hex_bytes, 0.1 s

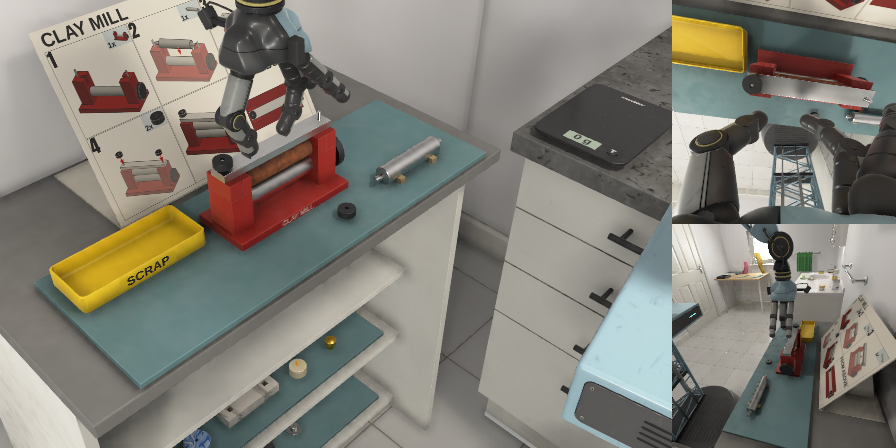R -87 557 878, 0 100 0, 63 0 78, 43, tips 0 -34 176, 30 125 157, 0 32 178, -30 125 157. Camera 736, 1 63 77, 100 -1 0

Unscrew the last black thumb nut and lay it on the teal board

8267B07FC7F5805A1EB73800800800800800800800800800800800800
